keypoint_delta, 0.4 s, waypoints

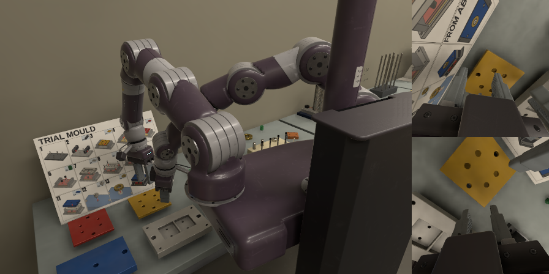R -159 559 724, -13 95 28, 6 -27 96, 36. L -245 563 823, 9 99 -10, 81 -13 -57, 45. Base. Camera 644, -2 44 90, 100 5 0

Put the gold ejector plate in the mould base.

R500500500 L487511491494485454529503484 B500500500
